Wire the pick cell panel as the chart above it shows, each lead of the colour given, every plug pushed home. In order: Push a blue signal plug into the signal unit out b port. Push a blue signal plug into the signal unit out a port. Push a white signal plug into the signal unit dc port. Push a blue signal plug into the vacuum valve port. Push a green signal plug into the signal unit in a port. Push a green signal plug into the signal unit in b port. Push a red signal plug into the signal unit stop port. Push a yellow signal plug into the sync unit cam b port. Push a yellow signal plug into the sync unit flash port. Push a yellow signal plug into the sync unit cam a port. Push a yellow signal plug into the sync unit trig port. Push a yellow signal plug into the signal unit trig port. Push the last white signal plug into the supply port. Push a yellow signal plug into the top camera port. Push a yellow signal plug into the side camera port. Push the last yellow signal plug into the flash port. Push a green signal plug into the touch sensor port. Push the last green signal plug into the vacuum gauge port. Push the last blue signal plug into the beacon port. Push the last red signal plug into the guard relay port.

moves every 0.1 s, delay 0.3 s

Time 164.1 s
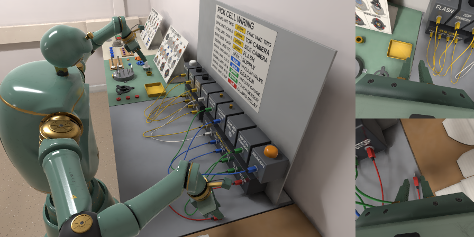C535 R533677364549587512518504402029e450619315 L452625560549587510526497404022e369613576

R500504500
hold
hold
R499500500500500500471
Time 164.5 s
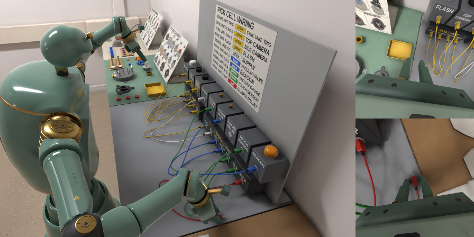C535 R533683364548587513519503402029e451620315 L452625560549587510526497404022e369613576

hold
hold
hold
hold
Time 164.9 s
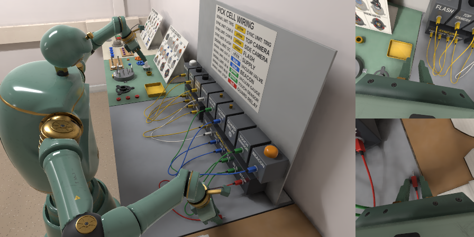C535 R533683364548587513519504402012e451620315 L452625560549587510526497404022e369613576

hold
R493497499
R486494498
R482482497
R481469498
R486456499
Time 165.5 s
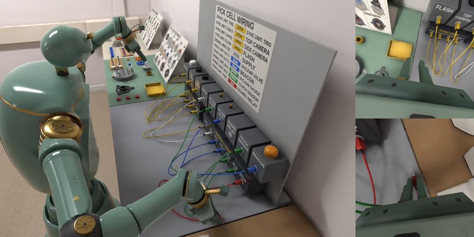C535 R530682364549587512519503402012e449619314 L452625560549587510526497404022e369613576

R494447499
R498443499
R499442501
R500445511
